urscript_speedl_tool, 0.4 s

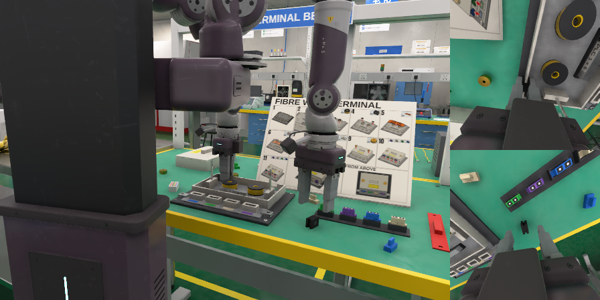R 203 250 648, 0 100 -1, 65 0 -76, 52. L 10 277 918, 0 100 0, -47 0 -88, 14. Base. Camera 308, 0 21 98, 100 -2 0

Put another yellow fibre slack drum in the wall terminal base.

speedl(in_tool([-0.011, -0.004, 0.065, 0.00, -0.01, -0.05]), a=5) # right
rq_move(173) # right
speedl(in_tool([0.000, 0.000, 0.000, 0.00, 0.00, 0.00]), a=5) # left
rq_move(182) # left
set_base([0.000, 0.000, 0.000])
